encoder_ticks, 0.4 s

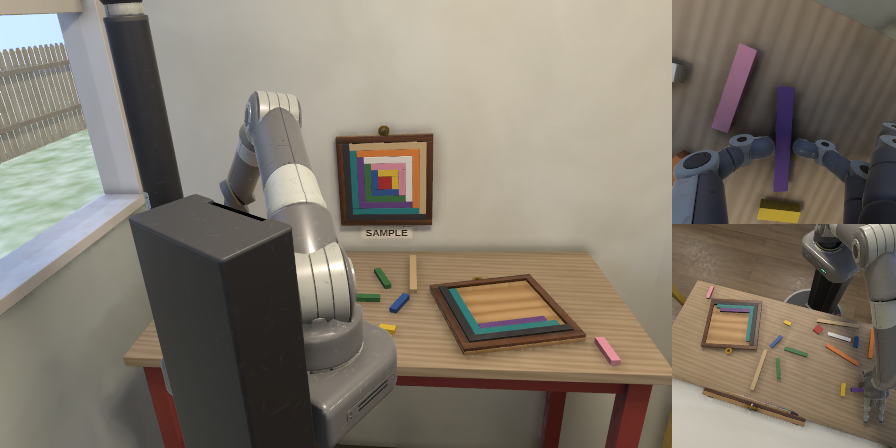R joints -53 56 15 79 -21 46 4, 345 621 863, -5 16 -99, 64 76 9, 21, tips 0 -24 158, 30 123 158, 0 21 160, -30 125 157. Torso joints 805. Base. Camera -383 -481 1573, 66 63 -40, 67 -74 -6
1447,2686,2221,2947,1814,2573,2099,21,0,-24,158,30,123,158,0,21,160,-30,125,157,805,0,0,2048

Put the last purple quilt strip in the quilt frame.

1447,2685,2221,2948,1814,2572,2099,10,0,-18,158,30,125,157,0,14,160,-30,124,157,805,0,0,2048
